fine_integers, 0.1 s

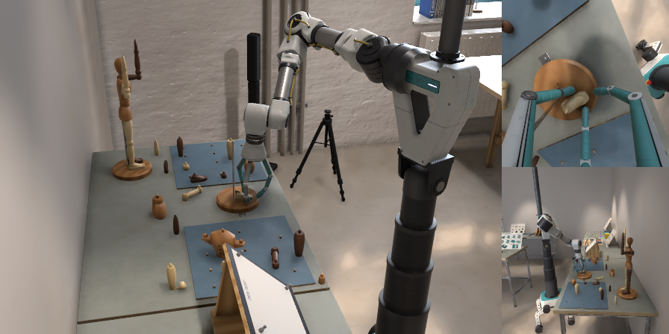R 303 -465 30, 6 -2 -100, -16 99 -3, 43, tips 0 -31 199, 22 13 199, -24 14 200. Base. Camera 1194 1003 1050, -46 -75 -47, -85 52 0
30272,-46507,3041,-2535,30700,-429,4329,0,-3065,19920,2182,1252,19852,-2442,1434,19958,0,0,0

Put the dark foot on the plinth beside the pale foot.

30270,-46512,3041,-2534,30699,-428,4527,0,-2917,19977,2421,1365,19947,-2518,1472,19952,4,14,0
